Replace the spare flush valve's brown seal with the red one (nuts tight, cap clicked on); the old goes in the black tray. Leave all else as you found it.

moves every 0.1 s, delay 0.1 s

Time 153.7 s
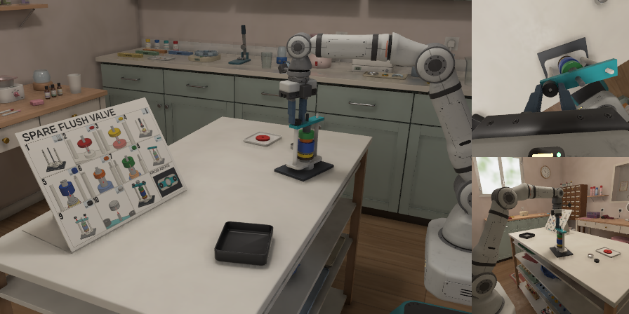C520 R548605604499600500580501560029e636553577

hold
hold
hold
R500499500
hold
hold
R500500500
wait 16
R500500500500500500516
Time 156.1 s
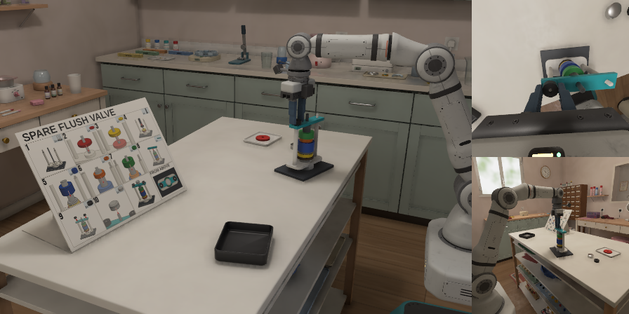C520 R548605604499600500570501571029e636553577

hold
hold
hold
hold
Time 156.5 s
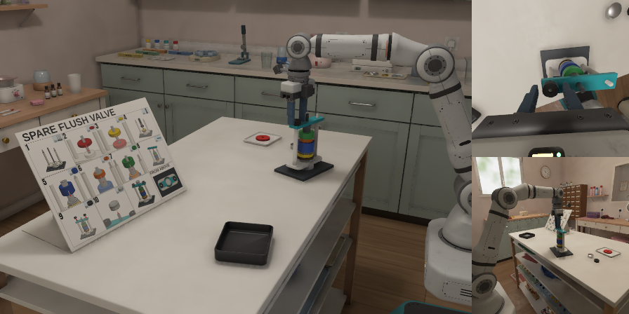C520 R548605604499600500570501571045e636553577

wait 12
R500500500500507500500
R500500500500519500500
R500500500500528500500
R501499500500532500500
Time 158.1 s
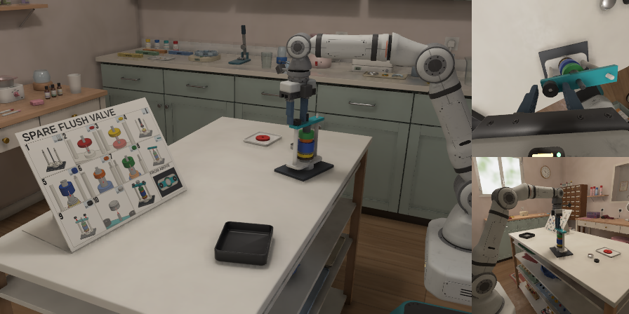C520 R548605604499600500582501558045e636553577

R501499500500532500500
R500500500500532500500
R500500500500532500500
R500500499500532500500
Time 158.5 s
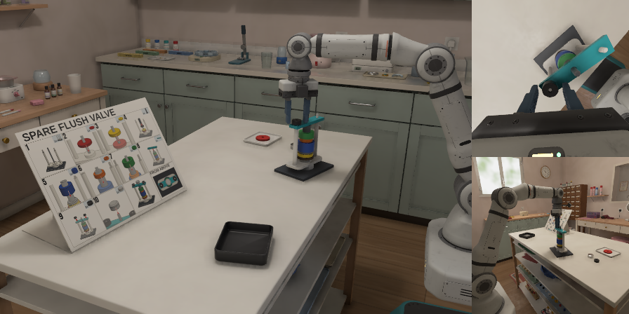C520 R548605604499600500599501514045e636553577

R501499499500532500500
R500500500500532500500
R500500500500532500500
R500500500500532500500
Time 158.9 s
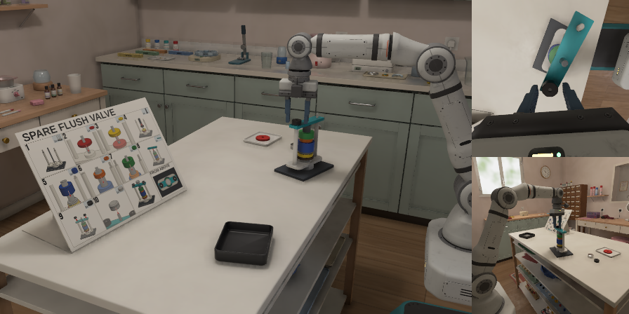C520 R548605604499600501595501468045e637553577

R500500500500532500500
R500500501500532500500
R500500501499531500500
R500500500499531500500
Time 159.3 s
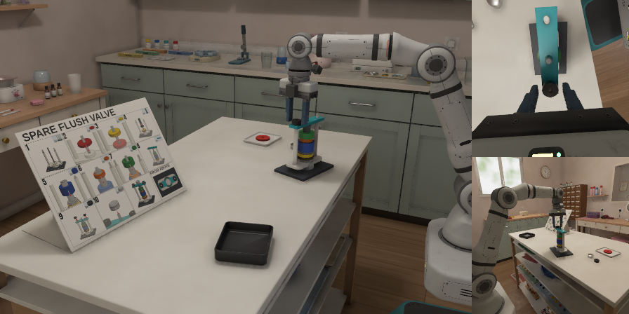C520 R548605604500600501570501429045e637553577

R500500500500532500500
R500500499500532500500
R500499500500532500500
R500499500500532500500
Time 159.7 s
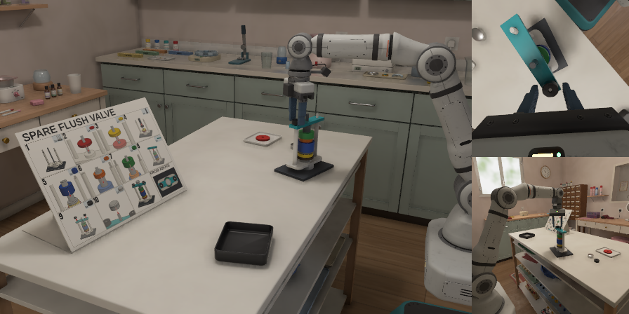C520 R548605604500600500531500405045e637553577

R500500500500532500500
R500500500500532500500
R500500500500532500500
R500500500500532500500
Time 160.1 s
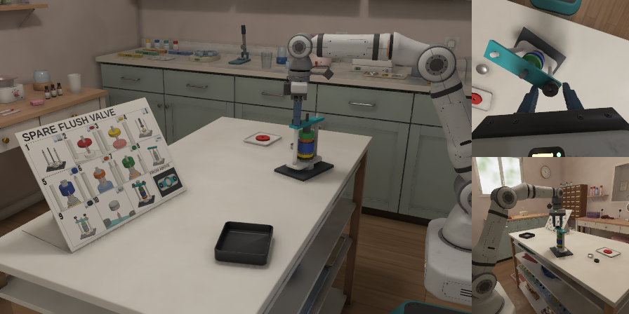C520 R548605604500600501485501401045e637553577

R500500500499532500500
R500500500499531500500
R500500500500531500500
R500500500500525500500
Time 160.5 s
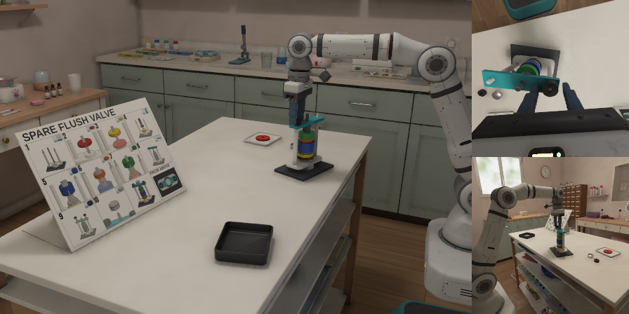C520 R547605604500600500443500418045e637553577

R501499500500513500500
hold
hold
hold
hold
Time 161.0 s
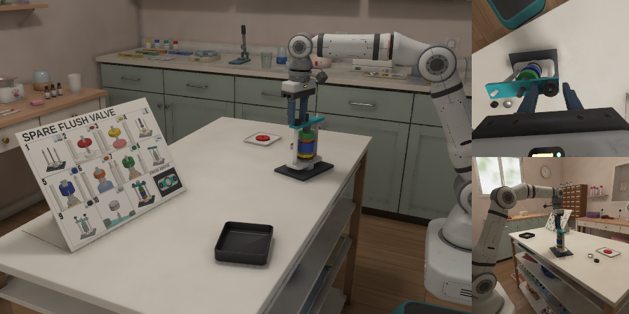C520 R548605604500600500429500429045e637553577

R500500500
hold
hold
R500500500500500500492
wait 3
R500500500500500500492
hold
